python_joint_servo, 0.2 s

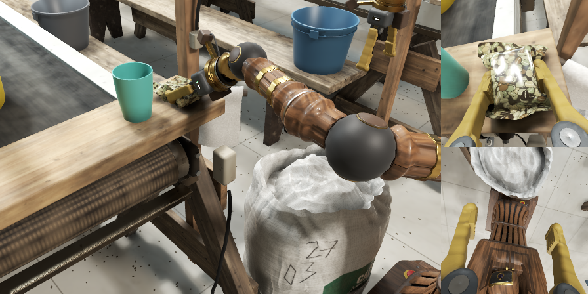R joints 122 1 87 73 120 97 -108, 427 56 908, 0 0 -100, 0 -100 0, 100. L joints 123 60 60 84 71 43 44, 659 455 872, 81 12 -57, 15 -99 1, 53. Torso joints 137. Camera -31 983 1344, 59 -55 -59, -68 -74 1
right.servo_j([2.125, 0.020, 1.512, 1.269, 2.099, 1.687, -1.877])
right.gripper.move(0.100)
left.servo_j([2.138, 1.047, 1.042, 1.469, 1.237, 0.751, 0.773])
left.gripper.move(0.053)
torso.move(0.137)

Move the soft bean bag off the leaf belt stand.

right.servo_j([2.141, 0.107, 1.521, 1.372, 2.109, 1.688, -1.858])
left.servo_j([2.210, 1.068, 1.050, 1.526, 1.247, 0.829, 0.766])
left.gripper.move(0.044)
